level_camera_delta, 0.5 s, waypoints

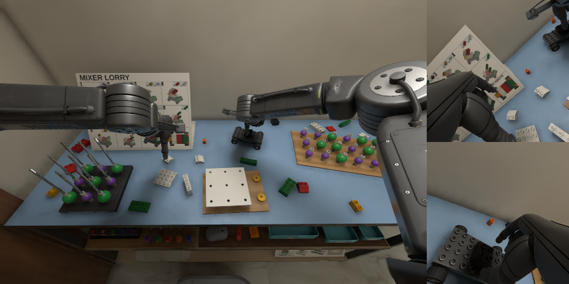R 152 444 508, 5 100 9, 54 -10 84, 29, tips 13 10 104, 13 68 105, 5 36 63, -8 34 55, -18 33 50. L -127 334 322, 0 100 0, 0 0 -100, 61, tips 13 11 103, 13 -89 104, 5 -37 62, -8 -33 56, -18 -32 50. Base. Head 0 46. Camera 521, 0 72 70, 100 0 0

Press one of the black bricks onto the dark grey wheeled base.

R499500501490460502500t500500500i500500500m500500500r500500500l500500500 L500500500500500500499t500500500i500500500m500500501r500500500l500500500 B500500500
